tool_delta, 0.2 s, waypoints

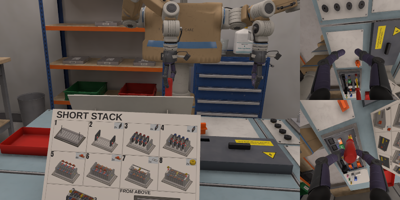R 86 316 1160, 0 100 0, -44 0 -90, 23, tips 0 -20 145, 0 20 146. L 460 312 1153, 0 100 0, -13 0 -99, 24, tips 0 20 146, 0 -20 146. Base. Camera 537, 0 32 95, 100 -1 0

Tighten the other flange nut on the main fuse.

R500500500500500523485t500517494i500475490 L500500500500500500501t500500500i500500500 B500500500
